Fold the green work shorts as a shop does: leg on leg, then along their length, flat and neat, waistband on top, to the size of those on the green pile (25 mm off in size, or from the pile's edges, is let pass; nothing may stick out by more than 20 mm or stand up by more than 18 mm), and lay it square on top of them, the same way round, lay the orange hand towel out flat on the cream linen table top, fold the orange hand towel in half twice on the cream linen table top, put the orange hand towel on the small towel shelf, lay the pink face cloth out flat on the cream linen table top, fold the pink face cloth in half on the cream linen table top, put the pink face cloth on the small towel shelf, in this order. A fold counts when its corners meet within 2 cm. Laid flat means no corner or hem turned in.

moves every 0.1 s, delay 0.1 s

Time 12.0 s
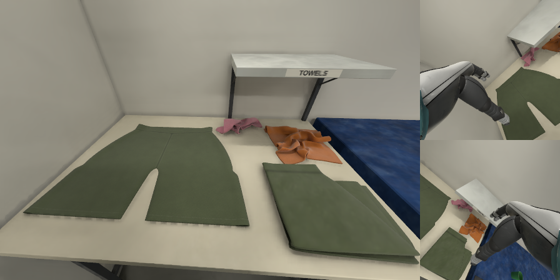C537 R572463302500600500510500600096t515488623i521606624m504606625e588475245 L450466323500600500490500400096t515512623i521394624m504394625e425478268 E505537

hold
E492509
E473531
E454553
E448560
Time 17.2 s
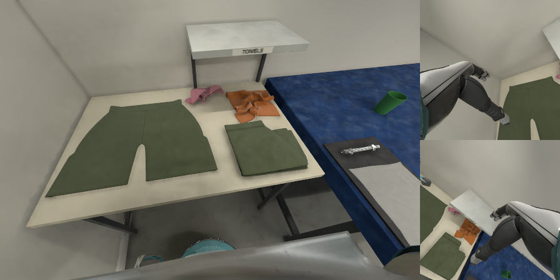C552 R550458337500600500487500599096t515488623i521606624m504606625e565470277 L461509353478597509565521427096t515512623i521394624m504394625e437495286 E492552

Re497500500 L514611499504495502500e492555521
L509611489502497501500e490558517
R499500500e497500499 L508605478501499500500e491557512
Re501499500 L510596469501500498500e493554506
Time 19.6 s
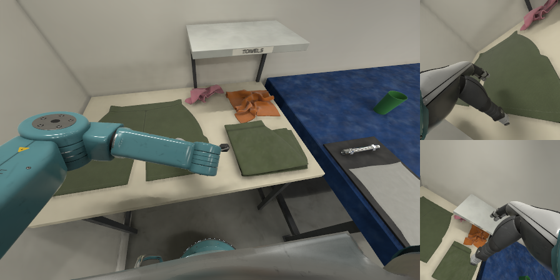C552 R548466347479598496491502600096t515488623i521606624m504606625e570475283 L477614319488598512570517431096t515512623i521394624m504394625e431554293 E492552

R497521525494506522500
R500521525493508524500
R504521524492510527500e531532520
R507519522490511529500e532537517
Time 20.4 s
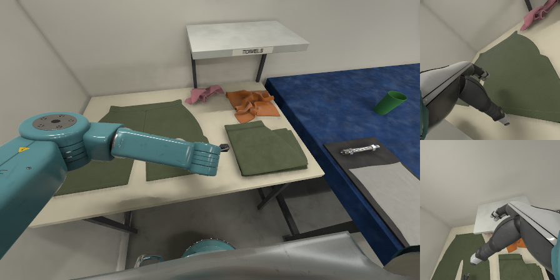C552 R550480366414550493509529595096t515488623i521606624m504606625e595500296 L477614319488598512570517431096t515512623i521394624m504394625e431554293 E492552

R539506505484517536500e538543490
R545503498484518537500e539542483 Le500499500
R549500491483518537500e538540475
R551497484483517536500e536535469
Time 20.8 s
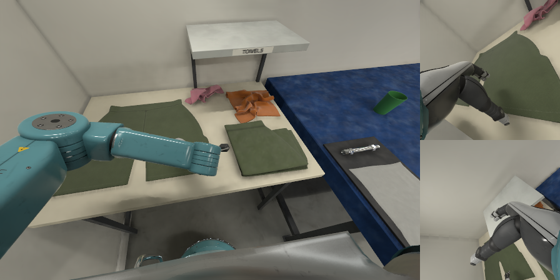C552 R567480367401499512510555583096t515488623i521606624m504606625e611519292 L477614319488598512570517431096t515512623i521394624m504394625e431554293 E492552

R550493477484516535500e534529463
R546488469485514533500e531523457
R537486463486512531500e527515456
R524484462486510530500e523506454
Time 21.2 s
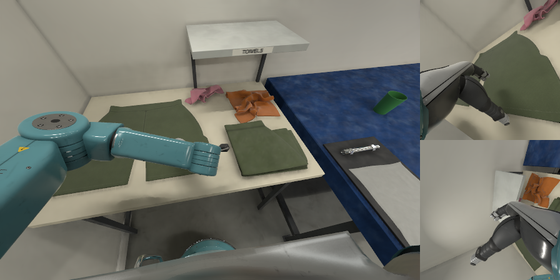C552 R588475357418457539494573568096t515488623i521606624m504606625e626532276 L477614319488598512570517431096t515512623i521394624m504394625e431554293 E492552

R509488472483505533500e516500460
R498496488480499538500e509499472
R493504502477495543500e505499483
R492508508474494545500e504498486
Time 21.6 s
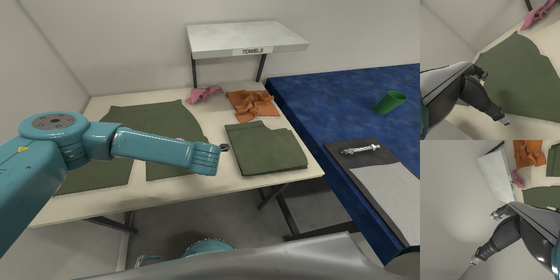C552 R592470348450435557457576548096t515488623i521606624m504606625e633533259 L477614319488598512570517431096t515512623i521394624m504394625e431554294 E492552

R491511508473493545500e503496489
R490513507473492544500e502494490
R488516509472492543500e502493491
R487519510472492542500e501492494
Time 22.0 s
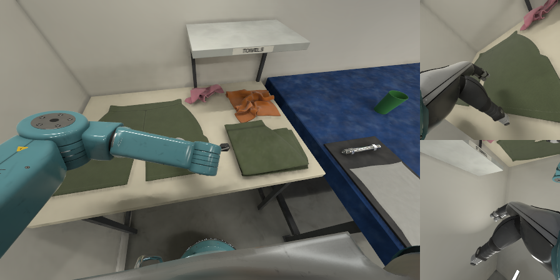C552 R590475352486441580411543516096t515488623i521606624m504606625e635531254 L477613319488598512570517431096t515512623i521394624m504394625e431554294 E492552

R486521509472492541500e500499499
R485523509472492540500e500489495 Le500501501
R484524509473493540500e500484494
R480528510470493544500
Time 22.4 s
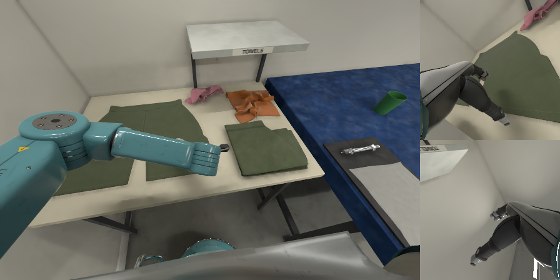C552 R586484356502470595400494500096t515488623i521606624m504606625e635530252 L477614319488598512570517431096t515512623i521394624m504394625e431554293 E492552

R477532509468493546500
R481531508473494538500
R486526507478496533500e498491503
R487527506479498530500e497488504
